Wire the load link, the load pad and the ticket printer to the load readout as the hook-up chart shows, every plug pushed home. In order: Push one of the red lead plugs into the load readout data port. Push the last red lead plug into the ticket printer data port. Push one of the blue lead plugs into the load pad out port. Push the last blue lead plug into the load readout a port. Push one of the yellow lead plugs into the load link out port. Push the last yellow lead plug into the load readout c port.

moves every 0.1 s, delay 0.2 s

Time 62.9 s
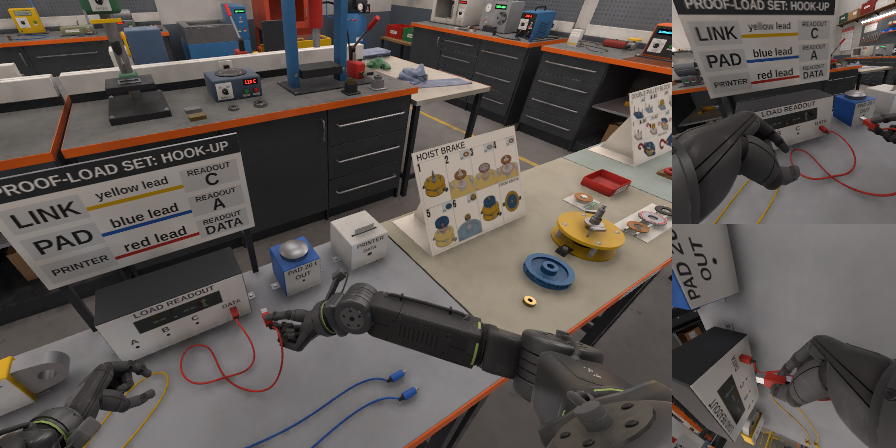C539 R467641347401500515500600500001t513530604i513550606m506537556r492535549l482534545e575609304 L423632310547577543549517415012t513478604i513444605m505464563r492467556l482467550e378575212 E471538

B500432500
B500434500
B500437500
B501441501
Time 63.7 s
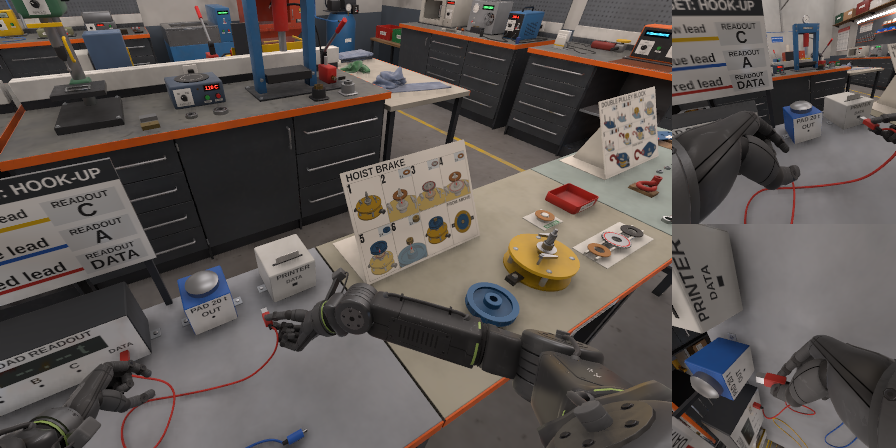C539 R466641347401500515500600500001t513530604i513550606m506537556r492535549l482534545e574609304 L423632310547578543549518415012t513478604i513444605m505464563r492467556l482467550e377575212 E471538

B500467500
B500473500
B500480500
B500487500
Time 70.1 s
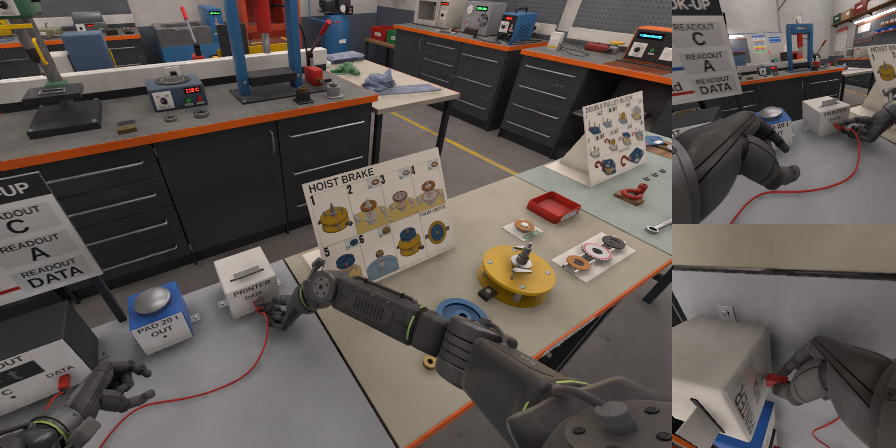C538 R455656367402506516505599491000t511532604i513550606m506537553r492536548l482535543e550611311 L423632310547577543549518415012t513478604i513444605m505464563r492467556l482467550e378575213 E471538

R496498507
R496498506
hold
R498498503500500500500
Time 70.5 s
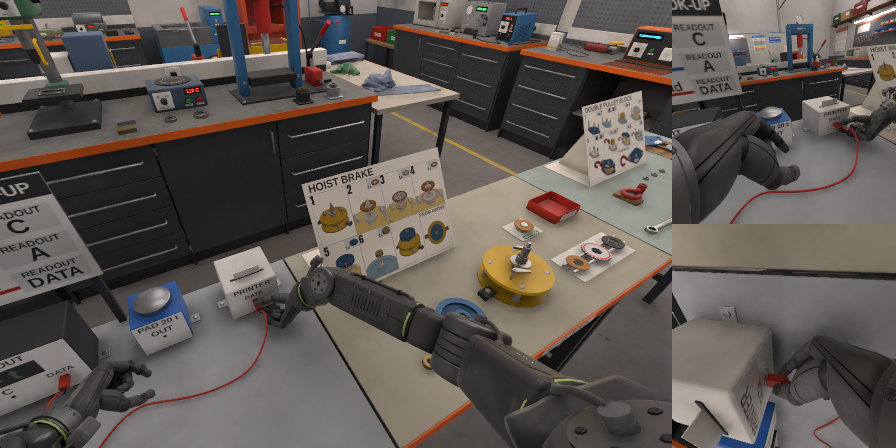C538 R455656368402508516506599489000t511532604i513550606m505537553r492536547l482535543e548610313 L423632311547577543549518415012t513478604i513444605m505464563r492467556l482467550e377575213 E471538

hold
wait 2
R499499501502500501500t507520491i504478490r499500499
R500499499503500502500t507518493i503480492
R501500497504501503500t507516494i503482493
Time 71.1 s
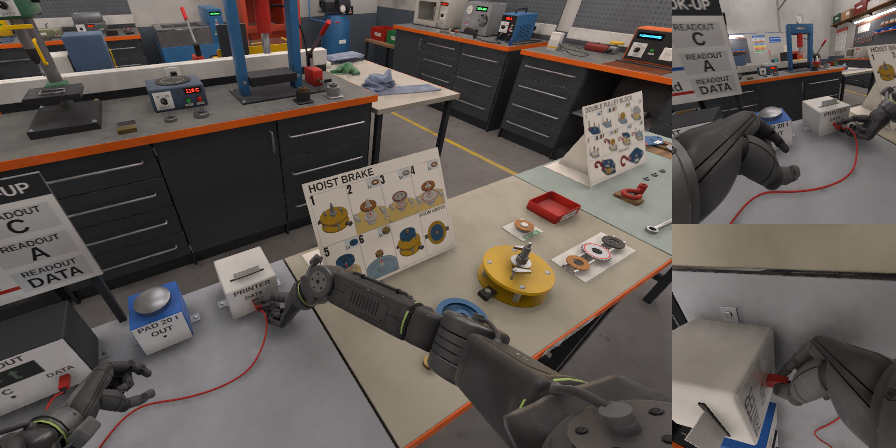C538 R454656369402509516507599488000t511532604i513550606m505537553r492536547l482535542e547610313 L423632311547577543549518415012t513478604i513444605m505464563r492467556l482467550e377575213 E471538

R502500497505501503500t505515495
Rt505514495
R502500497t506512496i500487495
Rt507514495
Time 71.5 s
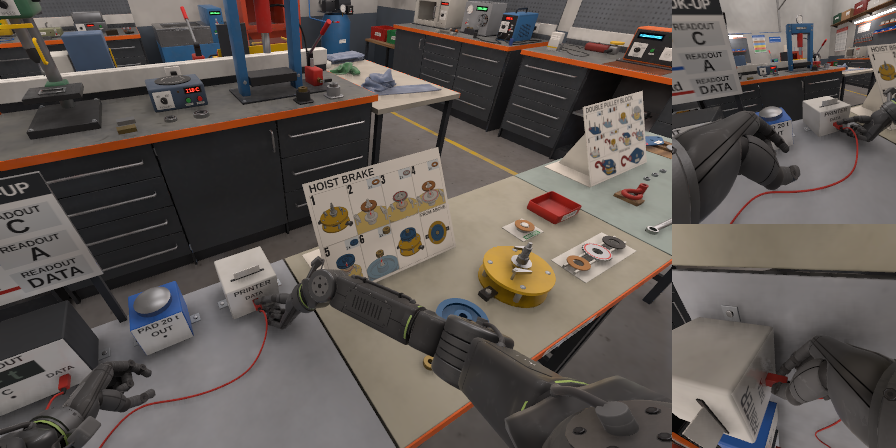C538 R455656368402505517504600492000t512531604i514550606m505537552r491536547l481536542e549611311 L423632310547577543549517415012t513478604i513444605m505464563r492467556l482467550e378575212 E471538

Ri502487495
Rt505514495
hold
Ri502488496 E508504
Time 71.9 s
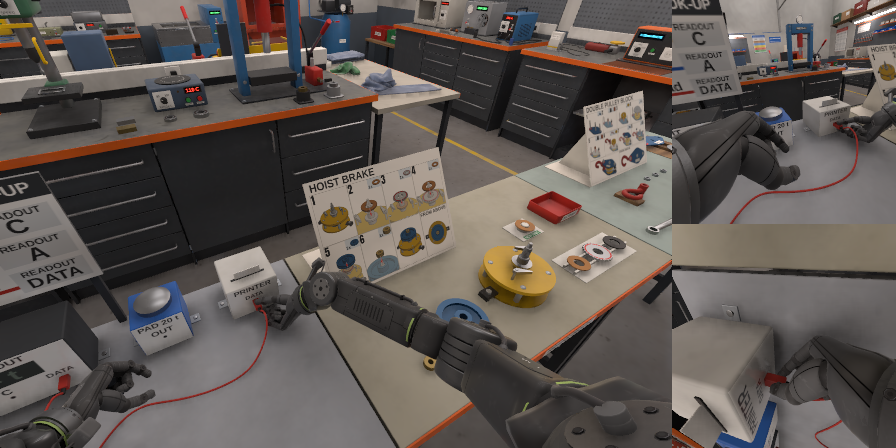C538 R455656367402504517503600494001t514530605i513550606m505537552r491536547l481536542e550611311 L423632310547577543549517415012t513478604i513444605m505464563r492467556l482467550e378575212 E471538

E532516
E565532
E596546
E612554
E608552
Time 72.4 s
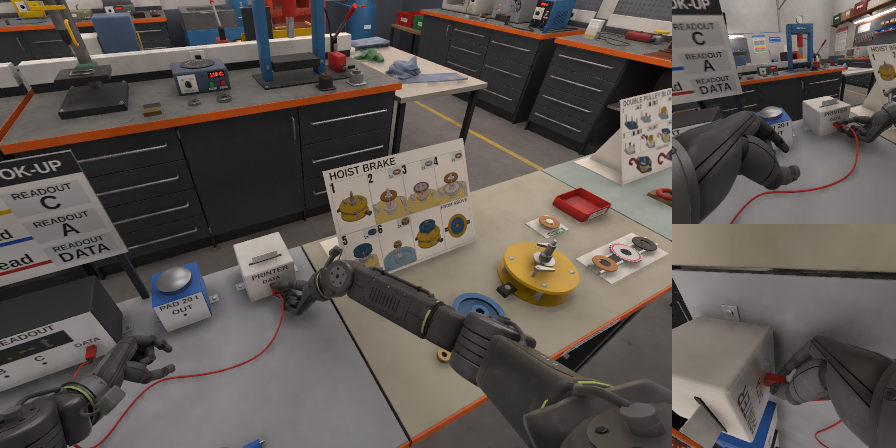C541 R470654372404504527503600493001t514530605i513550606m505537552r491536547l481536542e558610305 L432631318551577538540517410012t513478604i513444605m505464563r492467556l482467550e377574225 E477541

E584541
hold
hold
Rt503514495
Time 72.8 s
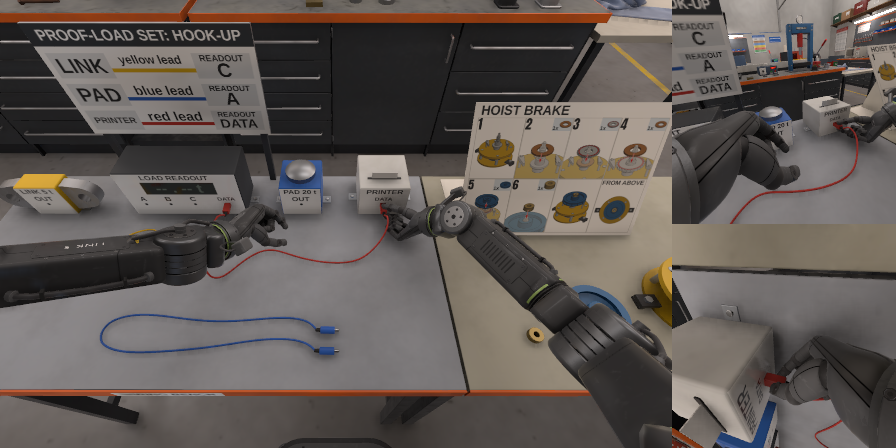C554 R535650373425504566500600493001t514530605i513550606m505537552r491536547l481536542e586605275 L478626341562577512497517402012t513478604i513444605m505464563r492467556l482467550e388569281 E502553

hold
hold
hold
hold
Rt502509497i501492497 L502500489499500500500
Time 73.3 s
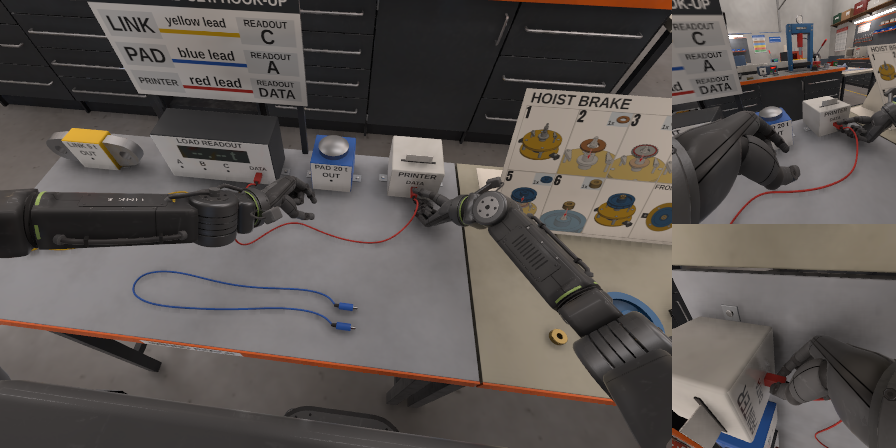C556 R546649370430504572499600493001t514530605i513550606m505537552r491536547l481536542e590605269 L487625343563577507490517402012t513478604i513444605m505464563r492467556l482467550e392569290 E507556

R500499499t500501500i500499500 L503501479498500500500
Rt500499500i500501500 L505504463497501501500
R501499499t500499500i500502500 L506508451495501501500
R502499498t501498500i500502500 L507514440494501501500e496512490
R503499496i500502500 L509519435493501501500e497516490
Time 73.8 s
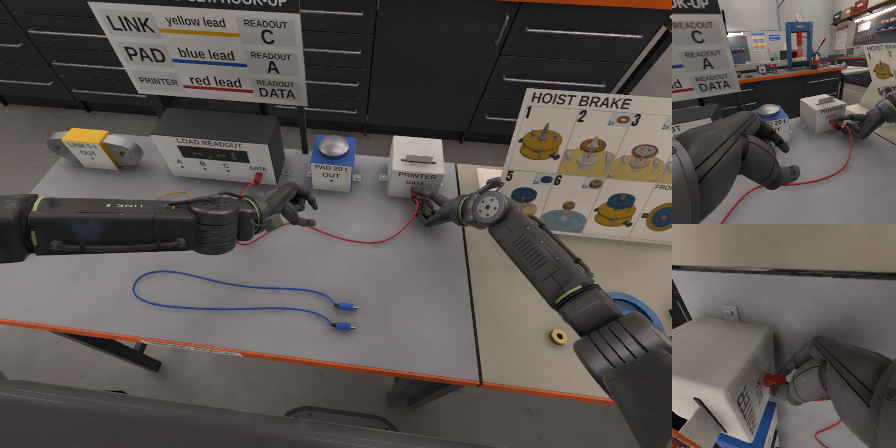C556 R546649370430505572499600493002t513529605i513551606m505537552r491536547l481536542e589605269 L487625339563578506490516402012t513478604i513444605m505464563r492467556l482467550e391569289 E507556

R507498492t500494500i499505500m500499502r500499502l500499502 L509523432493501501500e501520491
R511497488500499500500i499504499m500499503r500499503l500499503 L510525434493501500500e503523491
R514496485501498498500t499496499m500499507r501497504l501498505 L508526441493501500500
R515495484501496496500r500499505l500499502 L507525451494501500500
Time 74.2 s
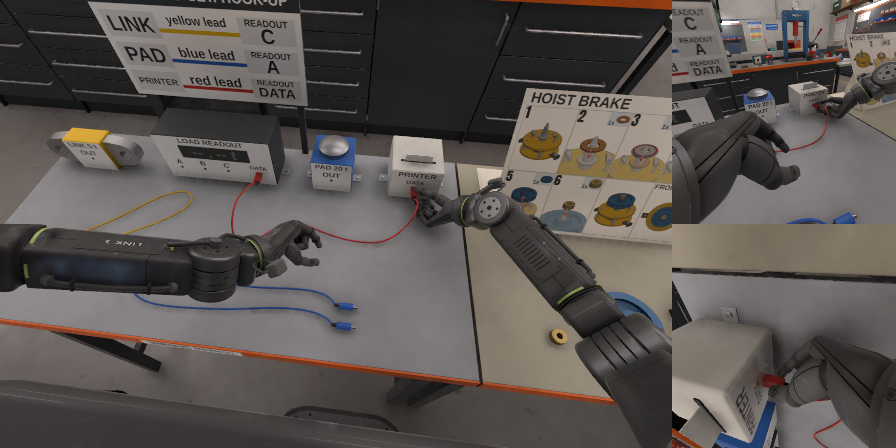C556 R547649370430505572499600493006t514527605i513553606m505537552r491536547l481535542e590605268 L490630321562579501489510401012t513478604i513444605m505464563r492467556l482467550e390574285 E507556

R513494484503492493500m500500503l501498503 L505522464495501501500
R511493485505488489500i500499500m500500502r500501503l501499502 L503517476
R509492486506485486500m500500502r500500502l501499502e516488497 L502510487498501500500
R507490488507484484500r500500502 L500505494
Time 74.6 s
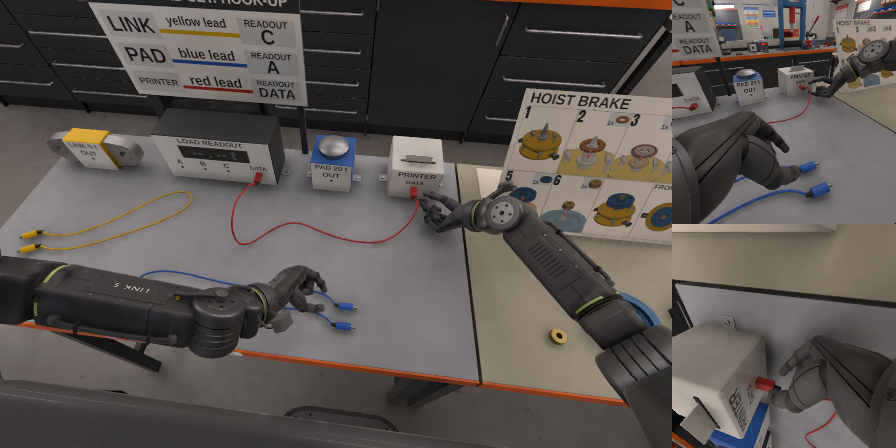C556 R551648365428506569503600494011t513522604i512557605m505536559r491534553l482533547e595604265 L492640301562579494488502401012t513478604i513444605m505464563r492467556l482467550e392582283 E507556

R504488488508483484500m500500502l500500501
R503487488508483483500m500501501
R502486488509483483500m500501501
R501485489509483483500m500501501
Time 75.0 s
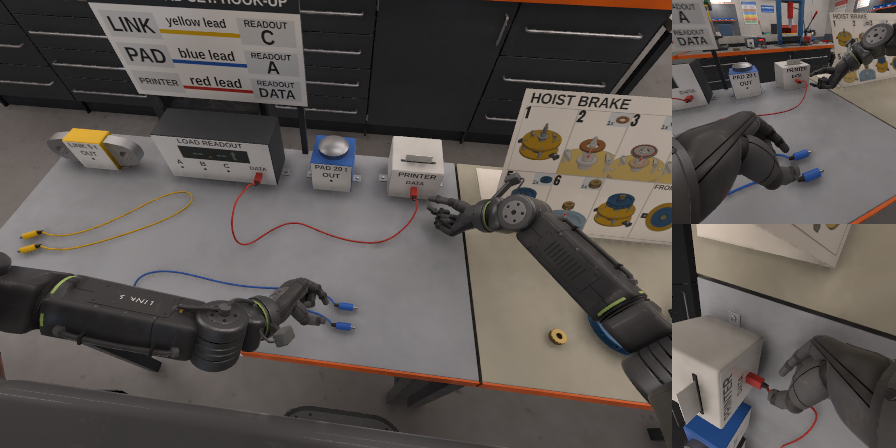C556 R553646361419514557519598503011t513522604i513557605m505536561r491534555l482532549e600600263 L493642298561578492487500401012t513478604i513444605m505464563r492467556l482467550e392584282 E507556

R500485489510483484500l500500501
R499485489510483484500
R497486489511483484500
R495486488511484484500
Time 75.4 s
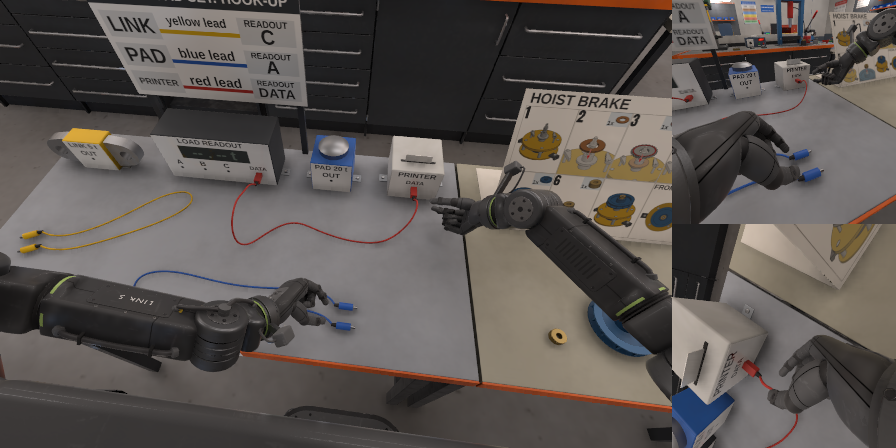C556 R554642357413525543536592518011t513522604i513557605m505536562r491534555l482532550e604596262 L493642298561578492487500401012t513478604i513444605m505464563r492467556l482467550e392584282 E507556

R494486488511484484500
R493485489512484484500
R492485489512484485500
R491485490513484485500
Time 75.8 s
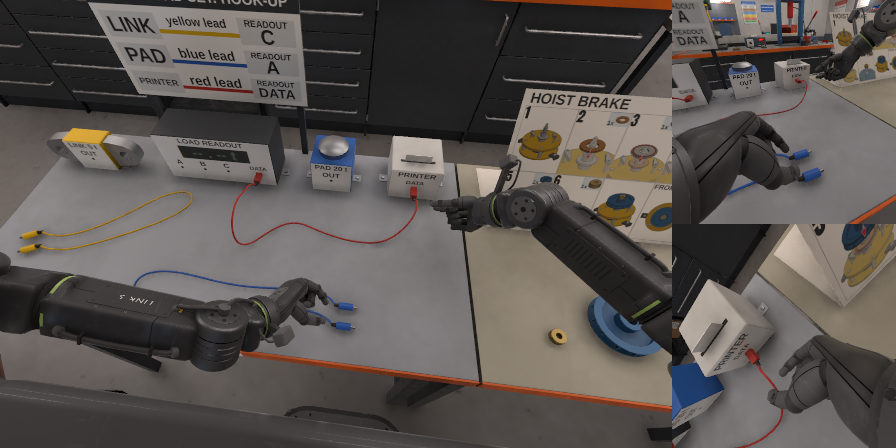C556 R553638353412536531546581536011t513522604i513556605m505536562r491534555l482532550e608593261 L493642298561578492487500401012t513478604i513444605m505464563r492467556l482467550e392584282 E507556

R491486490513484485500
R491488490514484485500
R490488490514484486500
R489488490514485486500
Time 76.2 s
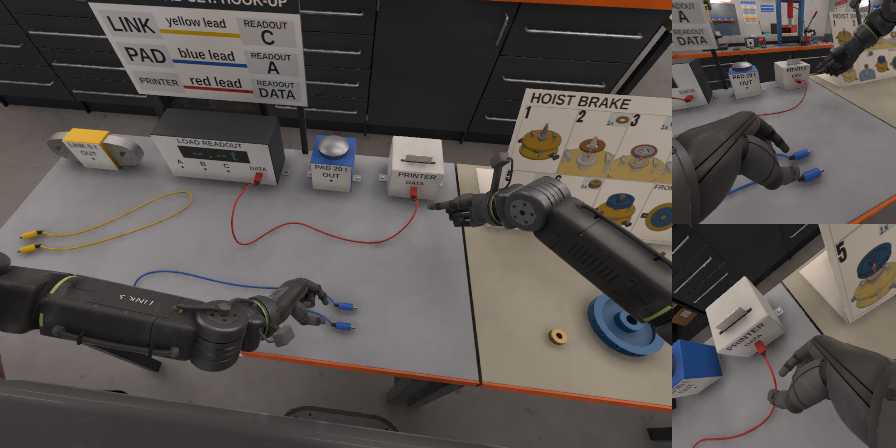C556 R551634350414546522551568553011t513522604i513556605m505536562r491534555l482532550e610591260 L493642298561578492487500401012t513478604i513444605m505464563r492467556l482467550e392584282 E507556

R488488490515485486500
R487489490515485487500
R487490489515485487500
R487490489516485487500
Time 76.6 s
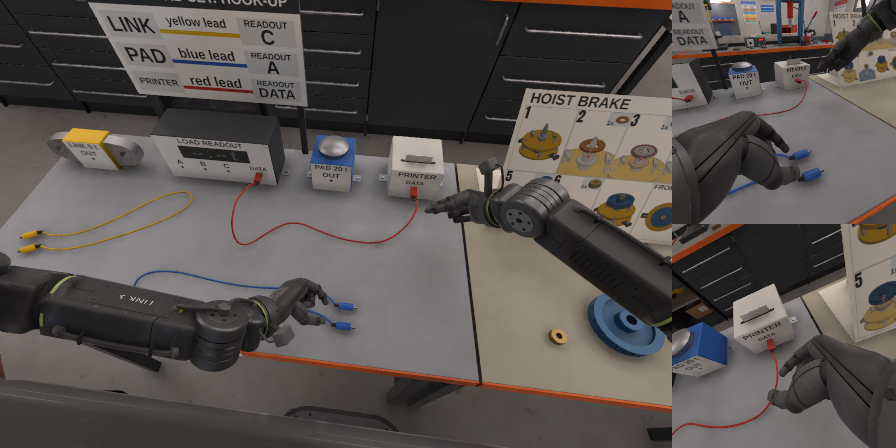C556 R548630347420558516549547573011t513522604i513556605m505536562r491534555l482532550e612590259 L493642298561578492487500401012t513478604i513444605m505464563r492467556l482467550e392584282 E507556

R488491489516485487500e505496497
R487491489516485488500
R487492489516485488500
R487493490517485489500
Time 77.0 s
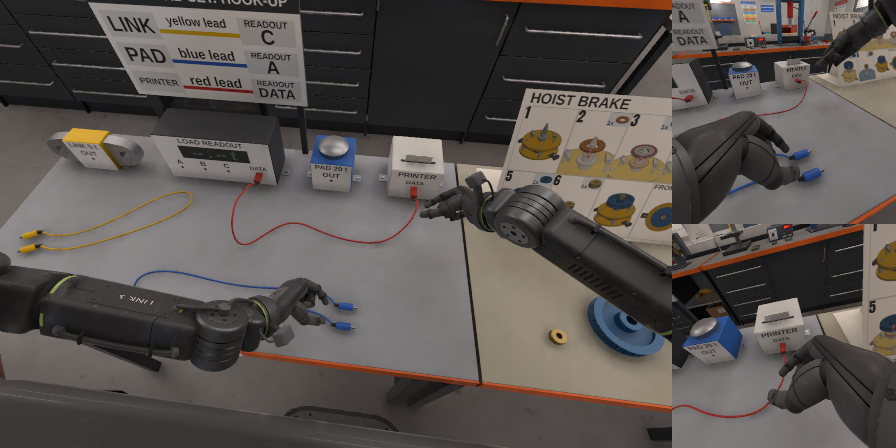C556 R544628344427567514541526587011t513522604i513556605m505536562r491534555l482532550e613589258 L493642298561578492487500401012t513478604i513444605m505464563r492467556l482467550e392584282 E507556

R488495490517485489500
R489496491517485490500
R491497492516486491500
R493498494514488492500
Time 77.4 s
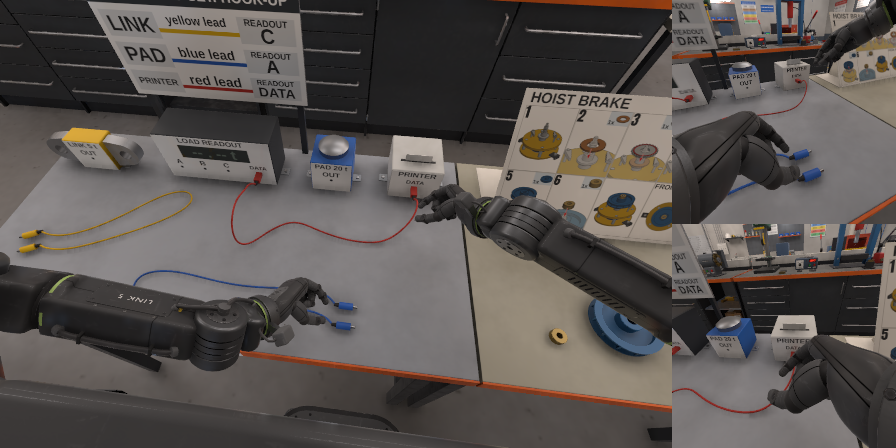C556 R540625341434574515528505596011t513522604i513556605m505536562r491534555l482532550e614588256 L493642298561578492487500401012t513478604i513444605m505464563r492467556l482467550e392584282 E507556

R495499495510491494500
R496501496507494496500
R497501497504496498500
hold
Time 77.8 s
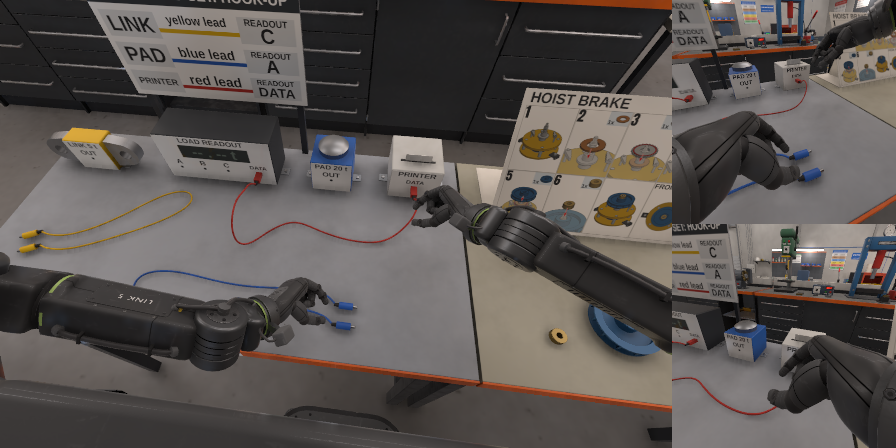C556 R538625339439577519514487598011t513522604i513556605m505536562r491534555l482532550e614588255 L493642298561578492487500401012t513478604i513444605m505464563r492467556l482467550e392584282 E507556

hold
hold
L509504505
L519508512
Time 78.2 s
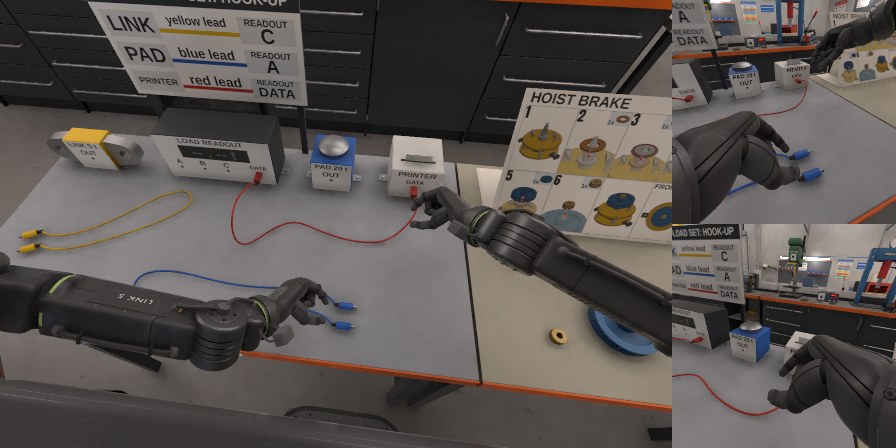C556 R537625339440577519510483598011t513522604i513556605m505536562r491534555l482532550e614589254 L493642298561578492487500401012t513478604i513444605m505464563r492467556l482467550e392584282 E507556

L526517517
L526524518500499501500e529517518
L519529513e524517511
L510528507e517514505
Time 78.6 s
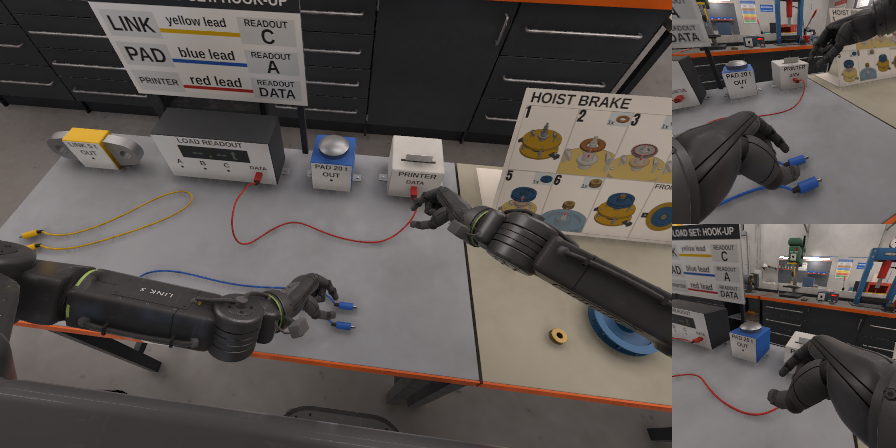C556 R537625339440577519510483598011t513522604i513556605m505536562r491534555l482532550e614589254 L498645302561578492487500401012t513478604i513444605m505464563r492467556l482467550e396586285 E507556

L503524503
L500518500
L500511500
hold
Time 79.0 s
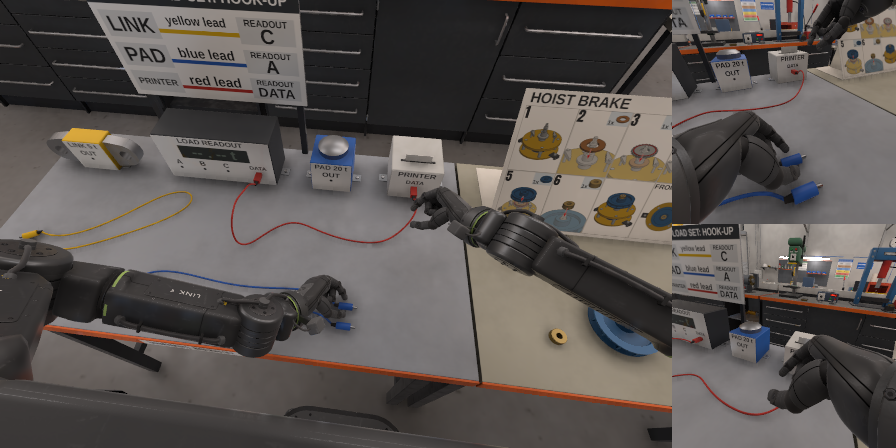C556 R537625339440577519510483598011t513522604i513556605m505536562r491534555l482532550e614589254 L502654305561579492488500401012t513478604i513444605m505464563r492467556l482467550e403592287 E507556

hold
hold
hold
Lt500496500i500505500
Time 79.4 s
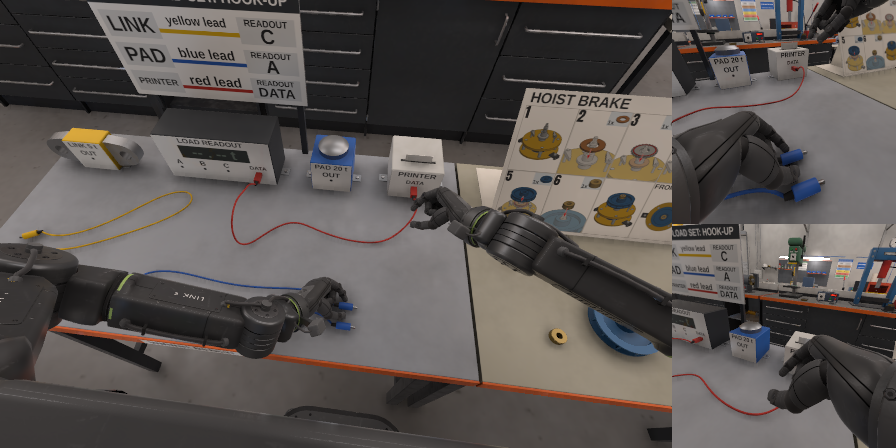C556 R537625339440577519510483598011t513522604i513556605m505536562r491534555l482532550e614589254 L502656305561579492488500401012t513478604i513444605m505464563r492467556l482467550e404593287 E507556

hold
Li500505500
Lt500497500i501505500
Lt500497500i501505500
Lt500501500i500501499
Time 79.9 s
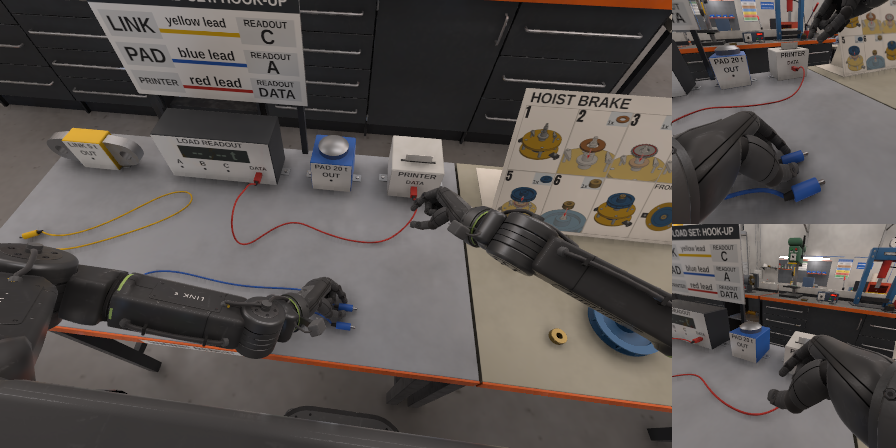C556 R537625339440577519510483598011t513522604i513556605m505536562r491534555l482532550e614589254 L502656305561579493488500401006t513474604i513449605m505464563r492467556l482467550e404593287 E507556

Lt500497499i500505498m500500499r500500499
Lt500492498i501509497m500500497r500500498l500500498
L500497500t501489497i502509497r500500497l501500498
L499492500t501489497m500500497l501500498
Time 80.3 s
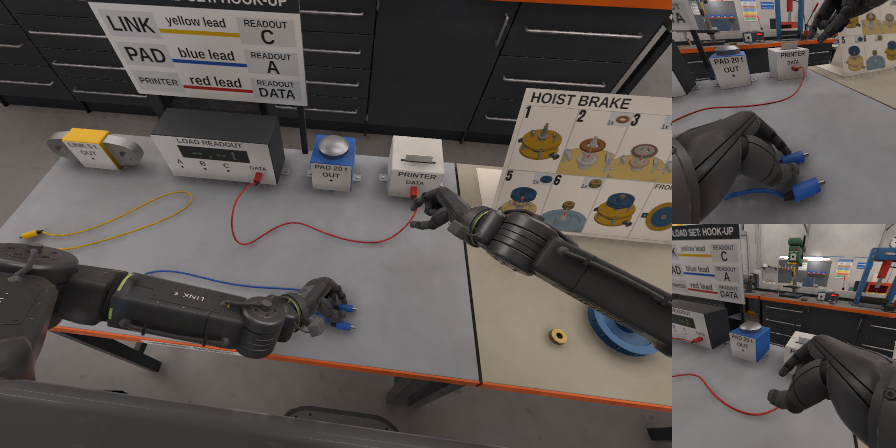C556 R537625339440577519510483598011t513522604i513556605m505536562r491534555l482532550e614589254 L502656305561579493488500401005t513474604i513451605m505463562r492467555l482467550e404593287 E507556

L498487502498497499500t501489497i501509497m500500497r500500498l501500498
L497483503495492498500r500500498
L497482507492487497500m500500497r500500498l500500498
L496482511490483497500
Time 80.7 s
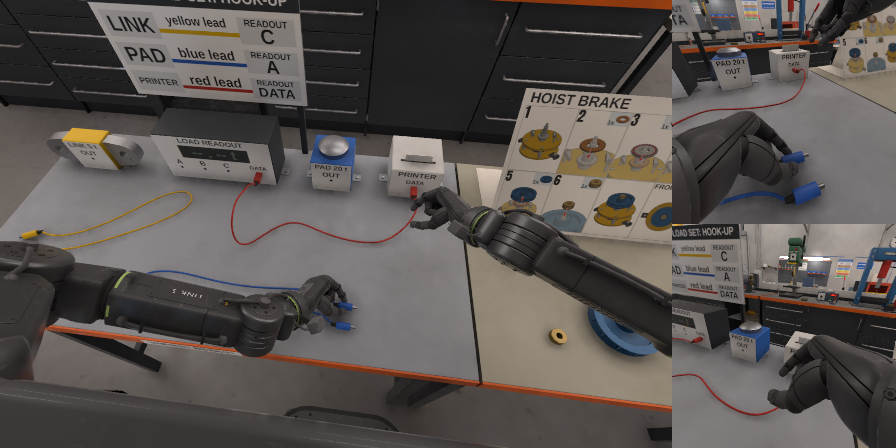C556 R537625339440577519510483598011t513522604i513556605m505536562r491534555l482532550e614589254 L502654306561579493489499401003t513473604i513451605m505463558r492467552l483467547e403592287 E507556

L496483515488480496500m500500497r500500498l500500498e501495505
L496485519488479495500e502495506
L495487521487478495500
L495489523487478494500m500499498r500499498l500499499
